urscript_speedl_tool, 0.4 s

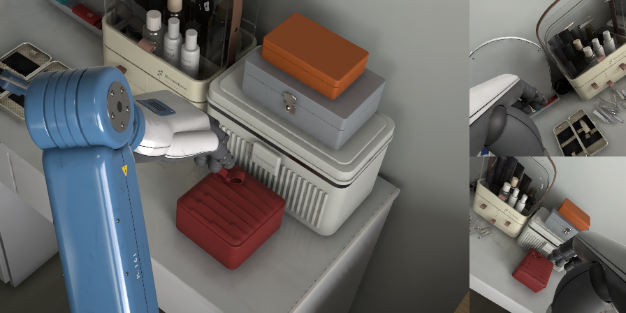R -39 774 616, 0 100 0, 62 0 78, 136, tips 21 -15 175, 30 148 177, 6 149 178, -18 150 173, -40 147 146. L -342 769 982, 0 100 0, -62 0 -78, 136, tips 21 15 175, 30 -148 177, 6 -149 178, -18 -150 173, -40 -147 146. Camera 1027, 7 75 65, 100 -9 0

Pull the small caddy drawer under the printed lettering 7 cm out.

speedl(in_tool([0.000, 0.000, 0.000, 0.00, 0.00, 0.00]), a=5) # right
rq_move(33) # right
set_thumb([0.000, 0.000, 0.000]) # right
set_index([-0.015, 0.000, 0.000]) # right
set_middle([0.002, -0.158, -0.053]) # right
set_ring([0.002, -0.147, -0.023]) # right
set_little([0.005, -0.077, 0.022]) # right
speedl(in_tool([0.000, 0.000, 0.000, 0.00, 0.00, 0.00]), a=5) # left
rq_move(0) # left
set_thumb([0.000, 0.000, 0.000]) # left
set_index([0.000, 0.000, 0.000]) # left
set_middle([0.000, 0.000, 0.000]) # left
set_ring([0.000, 0.000, 0.000]) # left
set_little([0.000, 0.000, 0.000]) # left
